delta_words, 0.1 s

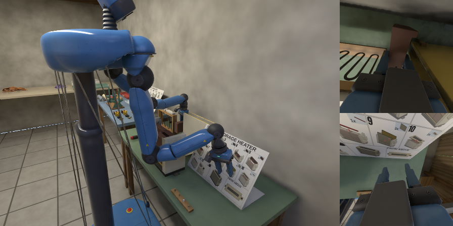R 272 551 731, 29 96 -2, 72 -23 -65, 47. L 119 587 1467, 0 100 0, 48 0 -88, 40. Base. Camera 708, 0 32 95, 100 0 0

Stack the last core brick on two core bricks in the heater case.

R left 1 near 1 tipaway 0 close 1 L up 4 tipaway 0 close 10 B500500500
